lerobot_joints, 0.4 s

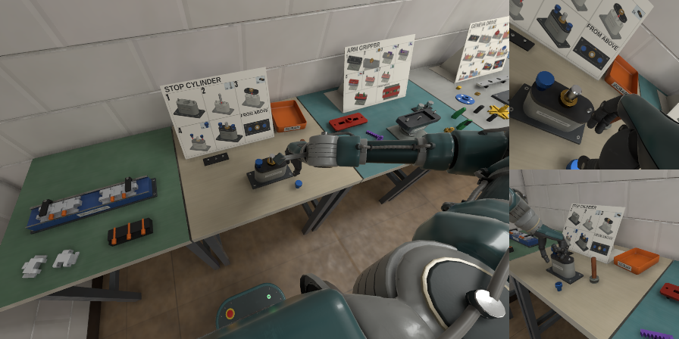R joints 83 80 -111 127 33 -57 78, 442 -289 127, -2 -1 -100, 99 -17 -1, 39, tips 15 20 125, 24 73 125, 7 74 125, -10 40 66, -21 39 60. Torso joints 811. Base. Head -20 55. Camera 119 -31 671, 54 -19 -82, -34 -94 0
{"j1.pos": 83.1, "j2.pos": 79.9, "j3.pos": -110.7, "j4.pos": 127.0, "j5.pos": 33.0, "j6.pos": -57.0, "j7.pos": 78.4, "grip.pos": 40, "thumb_x.pos": 15.1, "thumb_y.pos": 19.9, "thumb_z.pos": 124.5, "index_x.pos": 23.8, "index_y.pos": 73.4, "index_z.pos": 124.9, "middle_x.pos": 6.6, "middle_y.pos": 74.0, "middle_z.pos": 125.4, "ring_x.pos": -9.6, "ring_y.pos": 39.7, "ring_z.pos": 66.3, "little_x.pos": -21.4, "little_y.pos": 38.8, "little_z.pos": 59.6, "t1.pos": 810.5, "forward.pos": 0.0, "left.pos": 0.0, "turn_left.pos": 0.0, "pan.pos": -20.1, "tilt.pos": 54.9}

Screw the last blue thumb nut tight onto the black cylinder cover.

{"j1.pos": 79.4, "j2.pos": 86.1, "j3.pos": -115.8, "j4.pos": 115.1, "j5.pos": 52.1, "j6.pos": -23.5, "j7.pos": 28.4, "grip.pos": 41, "thumb_x.pos": 15.0, "thumb_y.pos": 20.0, "thumb_z.pos": 124.5, "index_x.pos": 23.8, "index_y.pos": 73.5, "index_z.pos": 124.9, "middle_x.pos": 6.6, "middle_y.pos": 73.7, "middle_z.pos": 125.9, "ring_x.pos": -9.6, "ring_y.pos": 39.5, "ring_z.pos": 65.9, "little_x.pos": -21.3, "little_y.pos": 39.6, "little_z.pos": 59.3, "t1.pos": 810.6, "forward.pos": 0.0, "left.pos": 0.1, "turn_left.pos": 0.0, "pan.pos": -20.1, "tilt.pos": 54.9}
